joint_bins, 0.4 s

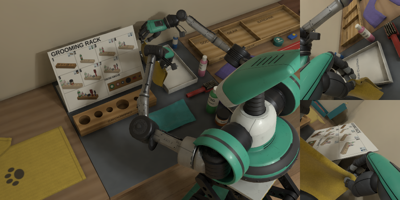R joints 82 28 -39 52 95 -61 -61, 750 -162 165, 37 30 -88, 40 80 44, 1, tips 18 45 121, 21 61 126, 4 60 124, -13 56 122, -28 58 109. L joints 89 14 -59 80 82 -74 -32, 563 -95 165, 19 -5 -98, -3 100 -6, 0, tips 13 -39 123, 22 -53 125, 4 -55 125, -13 -50 122, -28 -51 110. Torso joints 173. Base. Camera -115 798 1272, 41 -48 -77, -74 -67 3

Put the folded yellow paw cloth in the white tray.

123 128 129 128 128 130 124 0 128 128 128 128 128 128 128 128 128 128 128 128 128 128 128 124 128 126 130 124 132 130 0 128 128 128 128 128 128 128 128 128 128 128 128 128 128 128 128 128 128 128
